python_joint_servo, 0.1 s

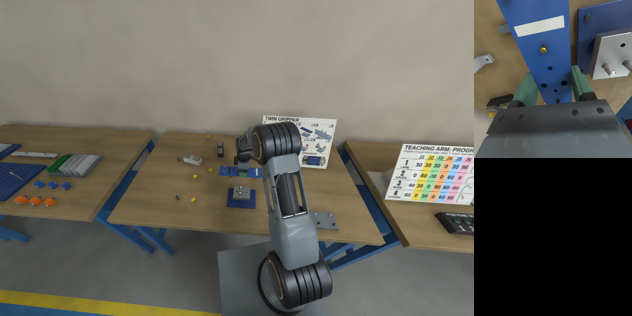R joints -3 41 96 0 43 107, 549 26 103, 1 0 -100, -97 24 -1, 58. Torso joints 585. Base. Head -10 46. Camera 20 153 763, 68 -12 -72, -17 -98 0
arm.servo_j([-0.053, 0.712, 1.679, -0.003, 0.743, 1.869])
arm.gripper.move(0.058)
torso.move(0.585)
base.move(0.000, 0.000, 0.000)
head.move(-0.175, 0.803)

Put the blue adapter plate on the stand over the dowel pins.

arm.servo_j([-0.075, 0.582, 1.821, -0.003, 0.730, 1.891])
arm.gripper.move(0.048)
head.move(-0.172, 0.804)
